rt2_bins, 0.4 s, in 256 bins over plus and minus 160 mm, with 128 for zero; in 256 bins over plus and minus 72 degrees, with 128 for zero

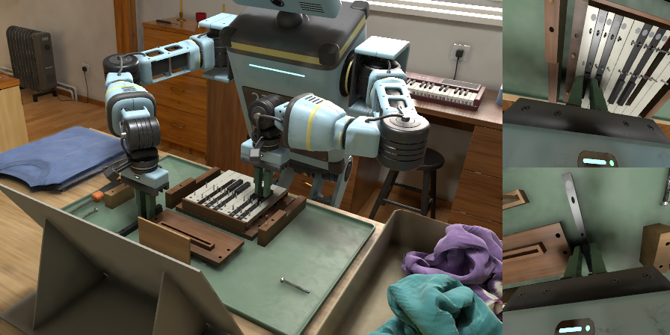R 557 -117 32, -1 0 -100, 0 -100 0, 17. L 364 95 78, -1 0 -100, 0 -100 0, 14. Base. Camera 1267 585 649, -77 -45 -44, -53 85 5

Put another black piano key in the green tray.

0 128 128 128 128 128 128 216 128 128 116 128 128 128 223 128 128 128
